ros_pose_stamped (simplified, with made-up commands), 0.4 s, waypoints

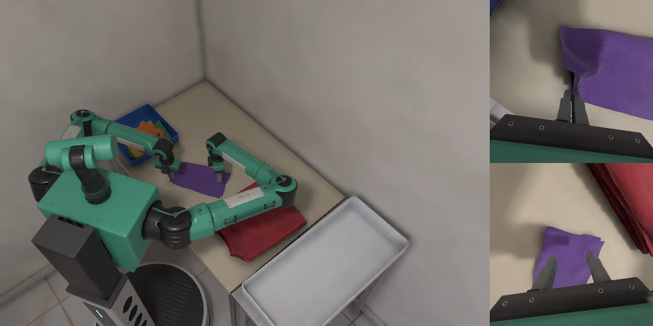R 522 -199 77, -3 0 -100, -89 -45 3, 52. L 466 17 41, 7 1 -100, 10 -100 -1, 4. Base. Camera -449 -680 1543, 58 21 -79, 34 -94 0
right_pose: {position: {x: 0.5217, y: -0.1990, z: 0.0771}, orientation: {x: 0.851, y: -0.525, z: -0.014, w: 0.008}}
right_gripper: {position: 0.0522}
left_pose: {position: {x: 0.4656, y: 0.0172, z: 0.0405}, orientation: {x: -0.998, y: -0.048, z: -0.033, w: 0.006}}
left_gripper: {position: 0.0035}
base: {forward: 0.0000, left: 0.0000, turn_left: 0.000}

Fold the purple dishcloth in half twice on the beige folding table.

right_pose: {position: {x: 0.5446, y: -0.1588, z: 0.0872}, orientation: {x: 0.910, y: -0.412, z: -0.040, w: 0.019}}
right_gripper: {position: 0.0528}
left_pose: {position: {x: 0.4656, y: 0.0179, z: 0.0410}, orientation: {x: -0.998, y: -0.048, z: -0.033, w: 0.005}}
left_gripper: {position: 0.0061}
base: {forward: 0.0000, left: -0.0001, turn_left: -0.001}
